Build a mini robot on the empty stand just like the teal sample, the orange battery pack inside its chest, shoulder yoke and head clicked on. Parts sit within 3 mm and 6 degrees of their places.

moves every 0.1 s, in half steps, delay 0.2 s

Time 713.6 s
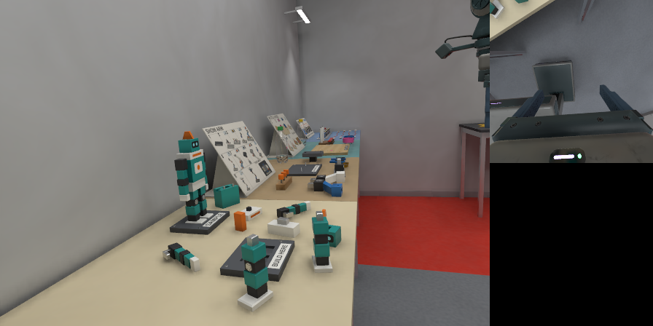C510 R623515404500600501566500575110e634407330

hold
B504500503
B516500511
B532501523
B547501534
B556502540
B560502542
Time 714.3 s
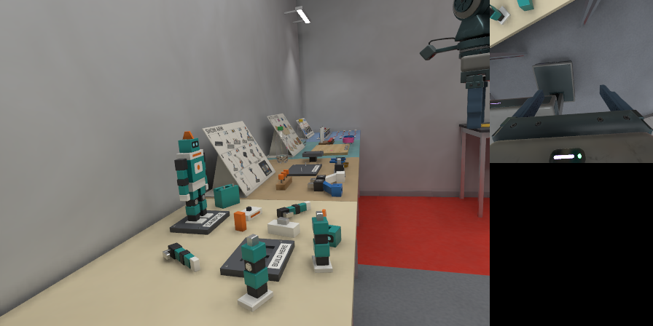C510 R610515410500600501562500579110e624407337

R497500499 B560502543
B554502538
B544502531
B529501520
R504498500 B513500507
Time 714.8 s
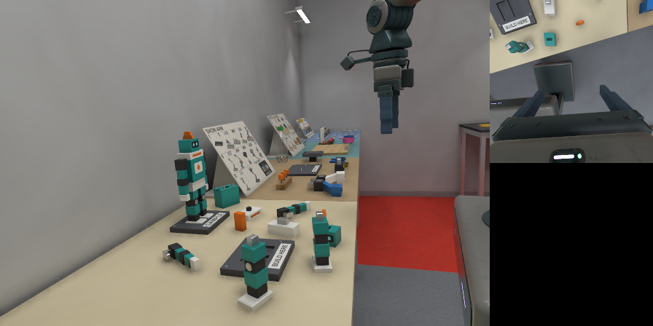C510 R574515421500600500550500586110e599407351

hold
hold
hold
hold
hold
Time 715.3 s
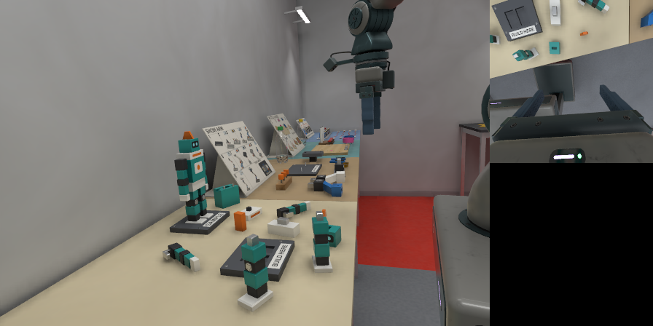C510 R571515422500600501549500587110e596407353

R493492495500500500460
R482488487500498500460
R463498472500490500460
R445518459500484500487
R428538450500480500500
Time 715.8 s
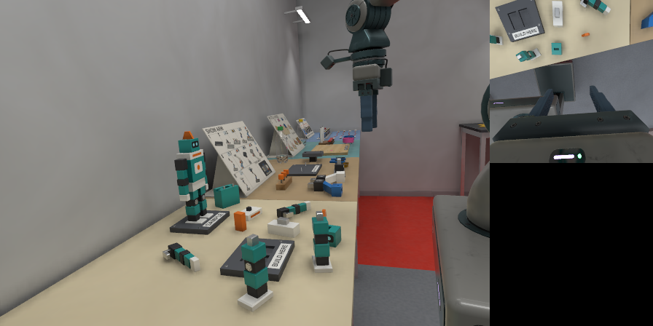C510 R567513420500600501547500588062e598407351

R424548445500478500500
R423554444500476500500
R423554444498476501500
R425554444498476501500
R428556445500476500500
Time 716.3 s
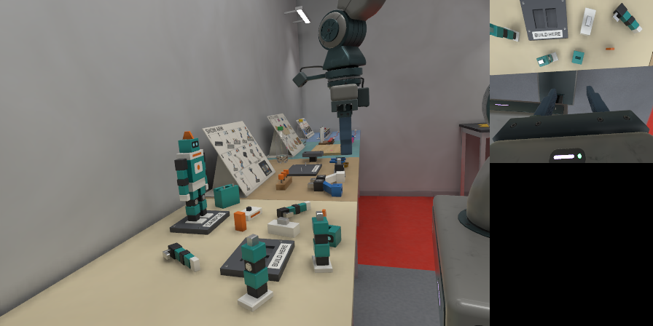C510 R548525406500600500529499596058e590407355

R436554452500480500500
R446552463498484501500
R466548477499490503500
R482542487501494502500
R492528493
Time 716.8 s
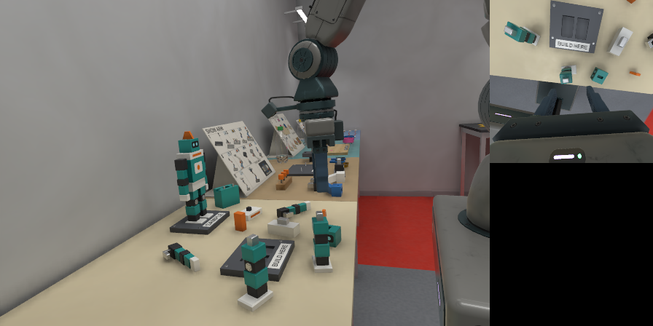C510 R534539395500600500513500599058e574410360

R496514497
R500506500
hold
R500502500
hold
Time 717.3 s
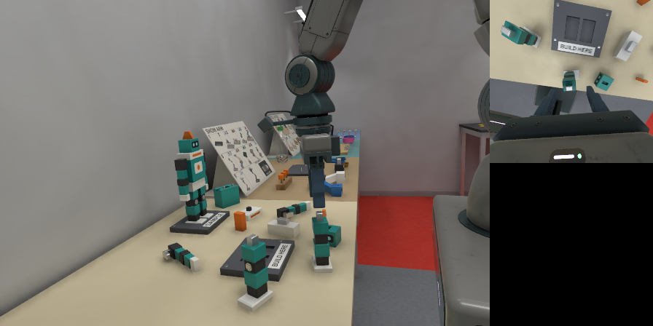C510 R533543394500600500512500599058e571411362

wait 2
R501512497
R502524495
R503542492498500501500
R502552495
R501552497
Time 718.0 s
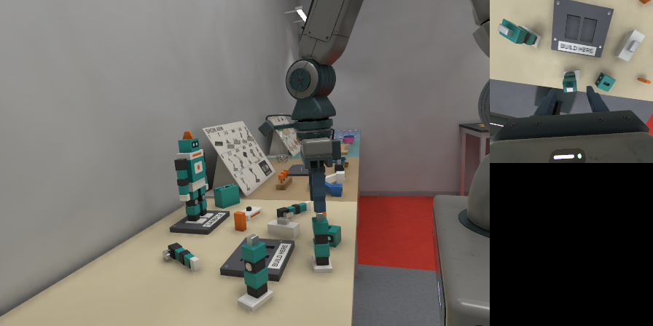C510 R533547393500600500512500599058e567413364

R500538500
R500522500
R500510500
hold
hold
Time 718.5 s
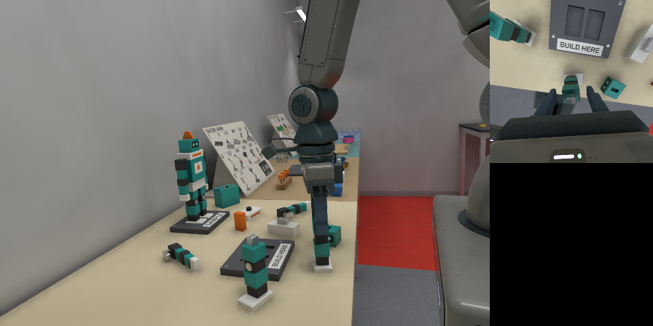C510 R533557393500600500512500599058e559416370

R500500500500500500463
hold
hold
hold
hold
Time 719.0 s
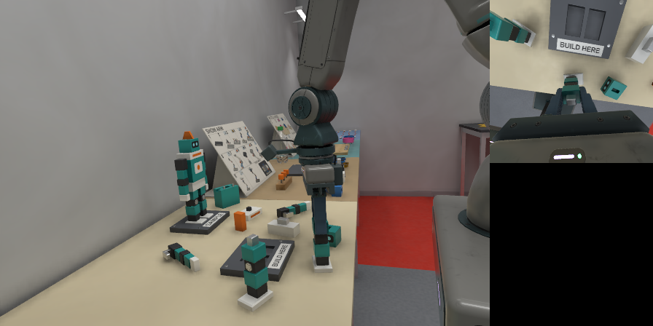C510 R533557392500600500512500599031e559417370

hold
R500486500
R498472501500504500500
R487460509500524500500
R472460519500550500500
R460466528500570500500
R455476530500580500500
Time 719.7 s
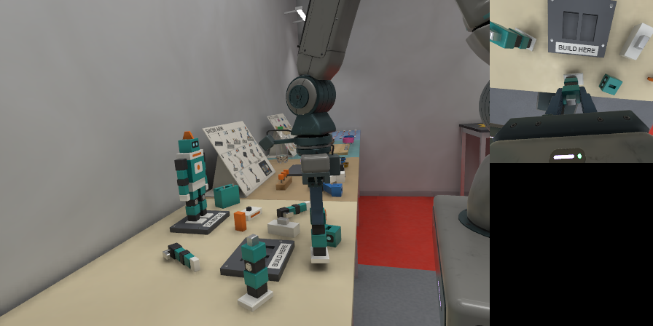C510 R530550394499600500529500596031e563414365

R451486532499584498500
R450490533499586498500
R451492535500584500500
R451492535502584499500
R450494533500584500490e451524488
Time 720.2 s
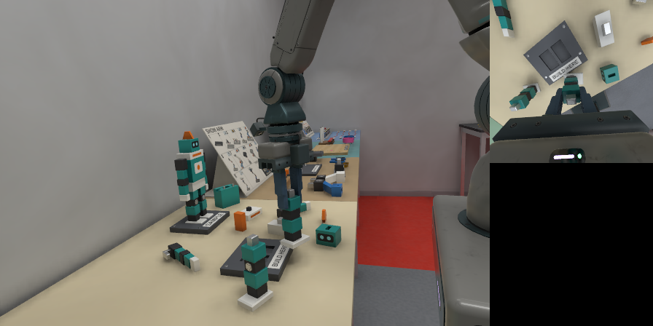C510 R518546403500600500585500552023e555417363

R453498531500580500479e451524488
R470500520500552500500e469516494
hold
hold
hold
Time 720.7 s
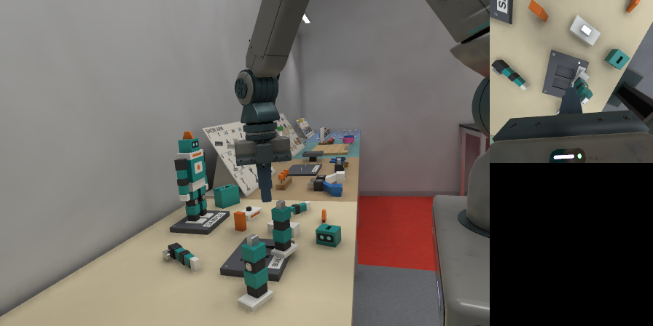C510 R509545409500600499600500502000e546422362

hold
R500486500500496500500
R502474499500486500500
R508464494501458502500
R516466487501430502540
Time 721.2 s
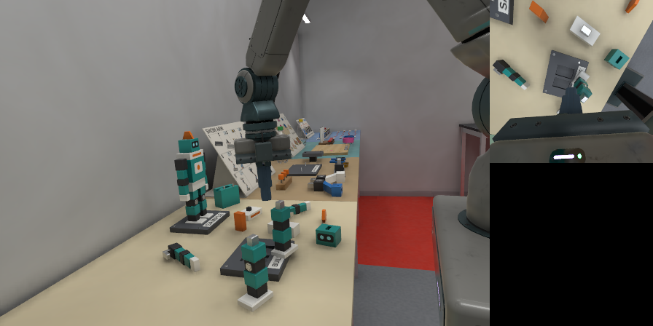C510 R509543408500600499600500506000e548420361

R525468482504416503540
R529478478504414503540
R526498480503428501521
R518516486503446501500
R508520494502470499500
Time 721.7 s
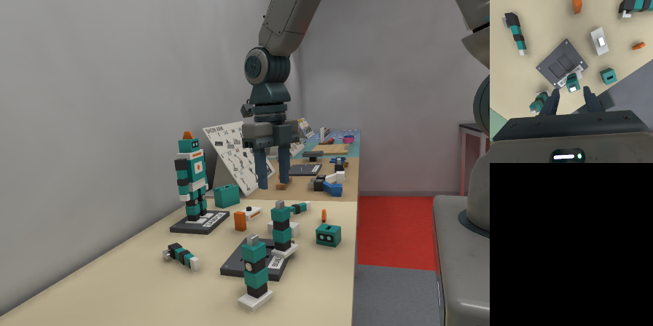C510 R515536404498600501575501566058e560414361

R504512498500488500500
hold
R500504500
hold
hold
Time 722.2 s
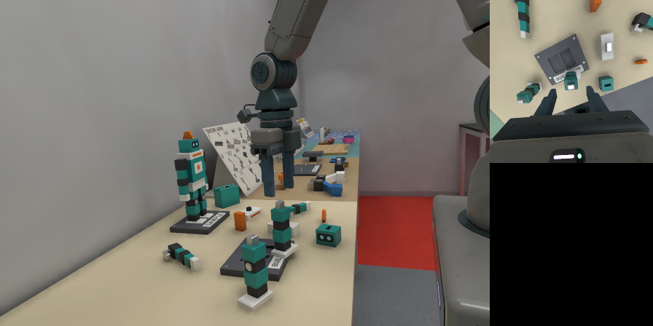C510 R516539403497600502566500576058e560415362

hold
R498510501499500498500
R498524501
R498542501498498496500
R500552500
R498550501
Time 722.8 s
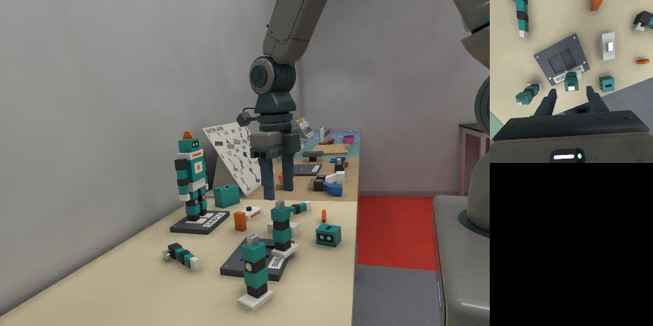C510 R516543403499600501566500576058e556417364

R500538500
R500522500
hold
R500502500
R500500500
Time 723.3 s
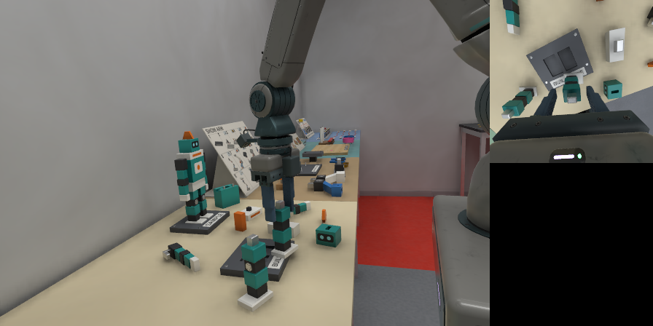C510 R516553403500600501565500576058e550420367

R500500500500500500463
hold
hold
hold
hold
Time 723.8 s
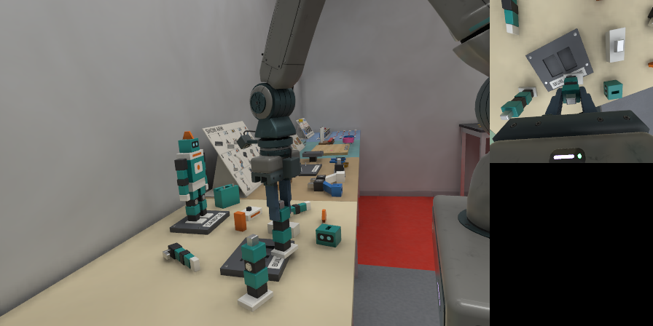C510 R516553403500600501565500576031e550420367

hold
R500488500
R498476501500504500500
R494464506500526500500
R488460511500552500500
R477466517500570500500
R469478523500578500500
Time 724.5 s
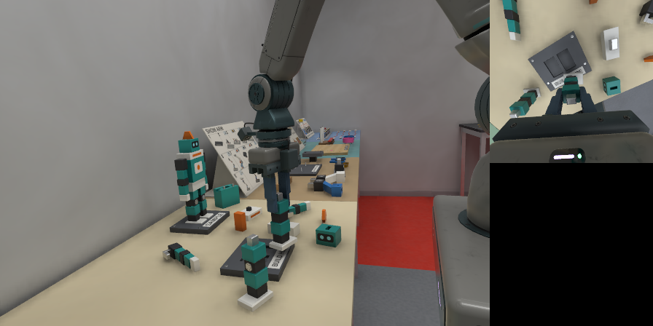C510 R514547405500600501577500563031e552418364

R464492526499580498500
R465498528499580498500
R465506528500582500500e451528489
R468514526501580502500
R475524518500564500500
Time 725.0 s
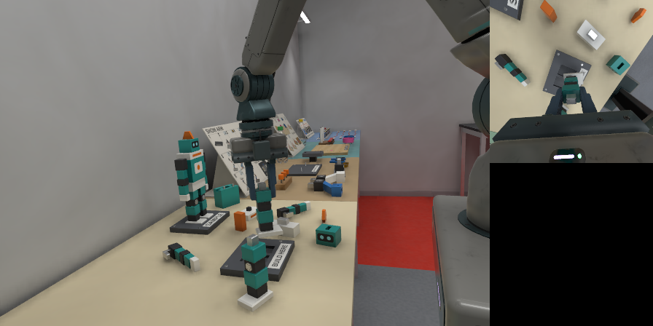C510 R505544411500600500600500491031e544423361

R487530509500544500500
R496524505500522500500
R498514501
R500506500
hold
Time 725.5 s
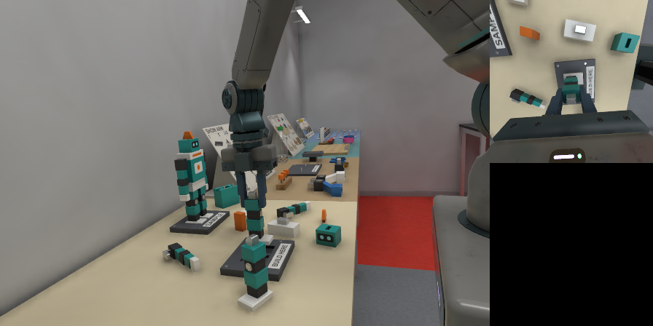C510 R502550413500600500593500464031e536428361

hold
hold
R502506495
R503514489
R503514489501500502500
R500510496
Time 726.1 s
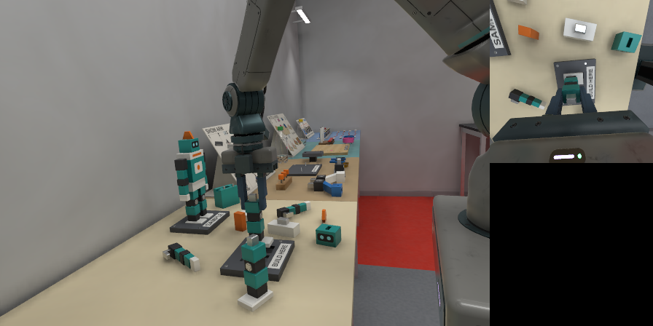C510 R503552412500600500594500465031e536429361

R500508500
R500510500
R500512500
R500510500
R500506500
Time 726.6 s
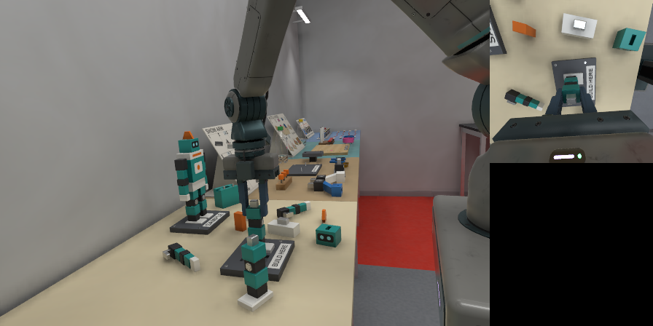C510 R503554412500600500593500465031e535430362

hold
hold
R501504502500500500519
hold
hold
hold
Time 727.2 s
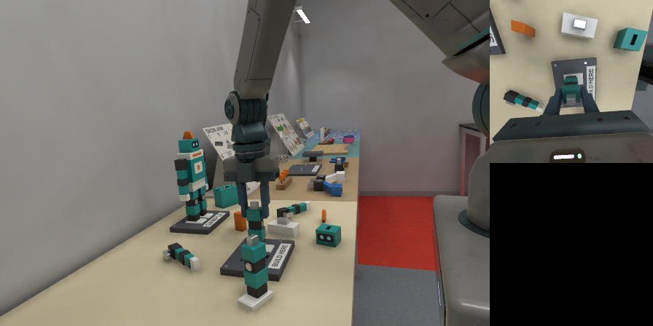C510 R503555412500600501594500465050e534430362

R500492500
R500478500
R500462500
R499450498
R498444483500486500500
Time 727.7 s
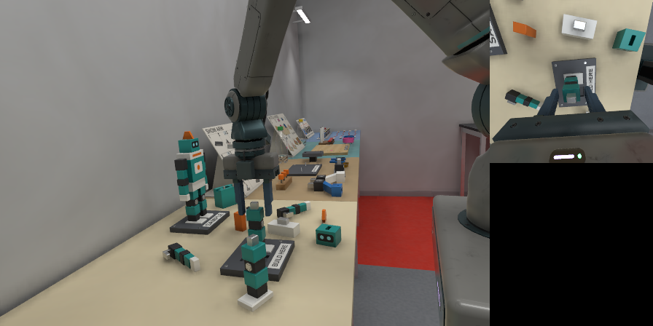C510 R503551412500600501593501465050e536428361

R497446456499460498500
R498456427499436498508
R496472407499422498500
R493484397500414500500
R492490395500412500500
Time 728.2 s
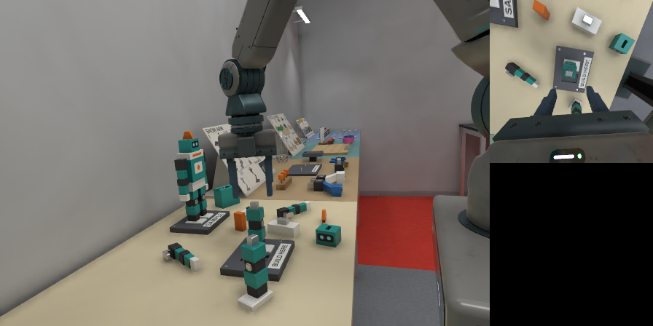C510 R502539399500600500600500503058e548420354

R492496400500414500500
R494502408499422498500
R496514428499440498500
R497526452498464501500
R499528476498482501500
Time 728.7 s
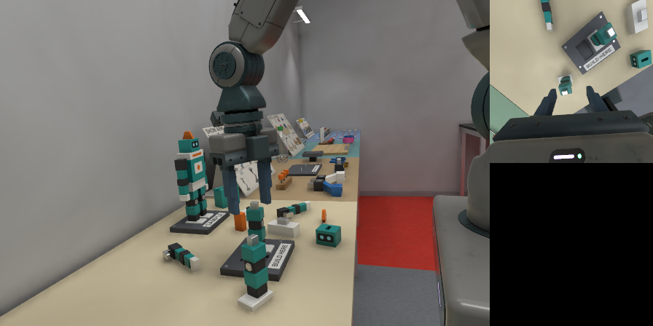C510 R500539375500600501575499566058e555416349

R500518491
R499508498
R500506500
hold
hold
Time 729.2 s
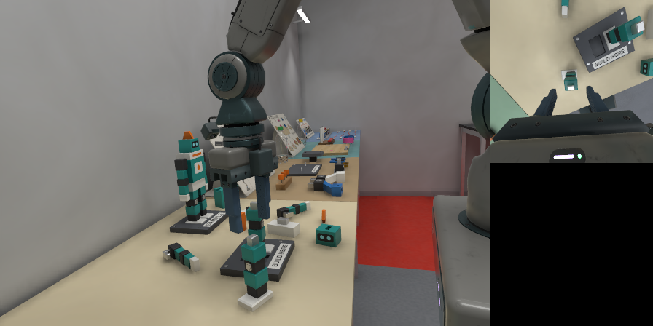C510 R500544371500600500569500572058e552417348

hold
R500512500
R501526497500502500500
R501544497
R499552498
R500548500
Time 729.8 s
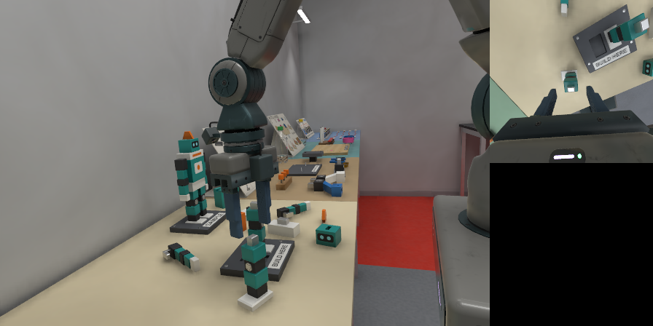C510 R500547371500600500570500572058e548419349

R500538500
R502522499
R500510500
hold
hold
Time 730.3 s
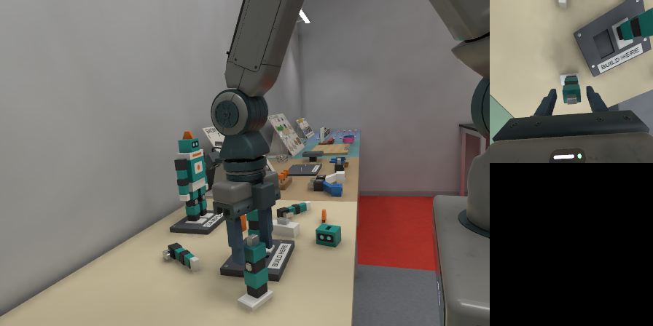C510 R500557371500600500570500572058e542423350

R500500500500502500463
hold
hold
hold
hold
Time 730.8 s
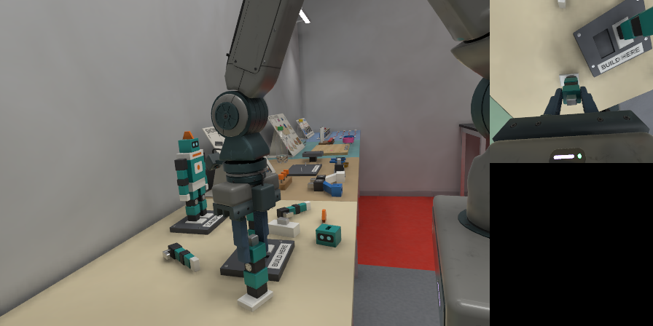C510 R500557371500600500571500571031e542423350

hold
R500486500
R501472502500494500500
R500460513500468500500
R499460528500440500500e531482515
R499468541500420500500
R499476546500414500500
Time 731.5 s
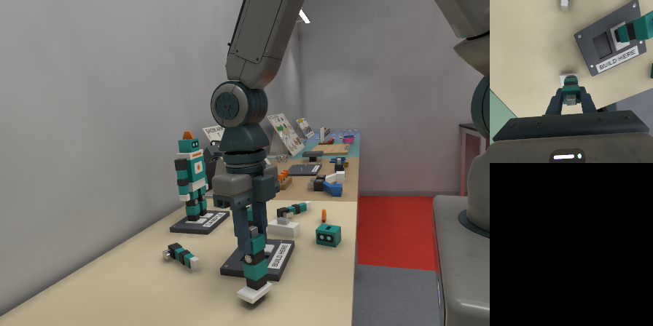C510 R500550374500600500554500584031e547420352

R497484547500412500500
R497488549500410500500
R498492548500410500500
R498492548500410500500
R498494548500412500500
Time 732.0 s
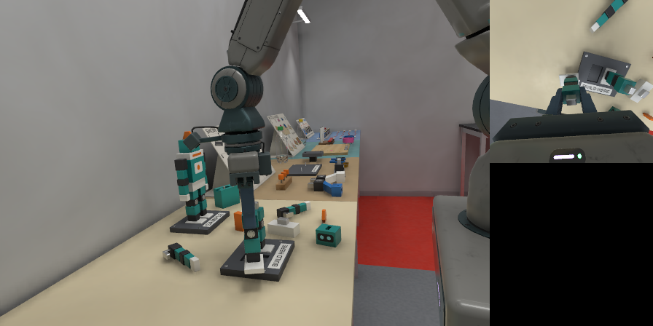C510 R500546386500600500479500598031e551419362

R497496549502412499500
R499502550502410499500
R498508548500414500500
R500518538499432498500
R498526526500454500500
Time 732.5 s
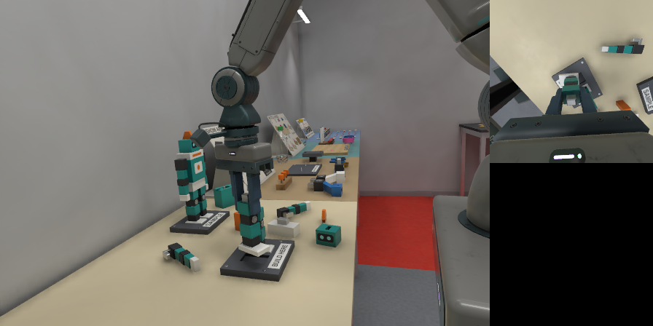C510 R499546397500600501421500561031e552421373

R499524512500476500500
R498514505
hold
R500502500500500500500
hold
